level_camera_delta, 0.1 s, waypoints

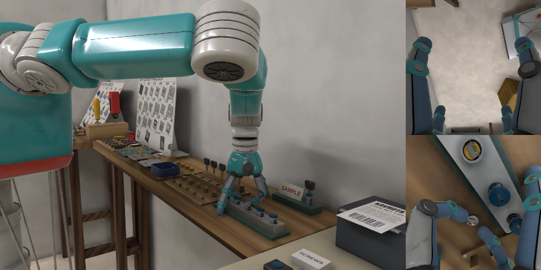R 97 294 740, 1 100 -1, -67 1 74, 22, tips 0 -18 111, 82 0 119, 0 18 110, -82 0 118. L -712 58 1272, 0 100 0, 96 0 -26, 126, tips 0 73 123, 73 0 123, 0 -73 123, -73 0 123. Base. Camera 294, 0 18 98, 100 0 0

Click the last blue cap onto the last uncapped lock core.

R499501498500500500501t500501500i500500500m500500500r500500500 L500499500500501500500t500500500i500500499 B500500500
